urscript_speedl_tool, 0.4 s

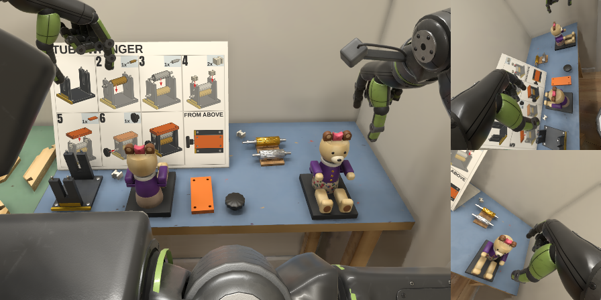R 249 318 494, 3 100 9, 0 -9 100, 52, tips 15 1 124, 15 92 125, 6 43 74, -10 40 66, -21 39 60. L -224 225 491, 0 100 0, -80 0 -60, 43, tips 15 -7 124, 15 -86 125, 6 -43 74, -10 -41 65, -21 -39 60. Camera 546, 0 62 78, 100 0 0

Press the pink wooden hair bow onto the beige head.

speedl(in_tool([-0.023, -0.042, -0.010, -0.06, 0.01, 0.07]), a=5) # right
rq_move(88) # right
set_thumb([0.000, -0.017, 0.000]) # right
set_index([0.000, 0.015, 0.000]) # right
set_middle([0.000, 0.000, 0.000]) # right
set_ring([0.000, 0.000, 0.000]) # right
set_little([0.000, 0.000, 0.000]) # right
speedl(in_tool([0.000, 0.000, 0.000, 0.00, 0.00, 0.00]), a=5) # left
rq_move(141) # left
set_thumb([0.000, 0.000, 0.000]) # left
set_index([0.000, 0.000, 0.000]) # left
set_middle([0.000, 0.000, 0.000]) # left
set_ring([0.000, 0.000, 0.000]) # left
set_little([0.000, 0.000, 0.000]) # left
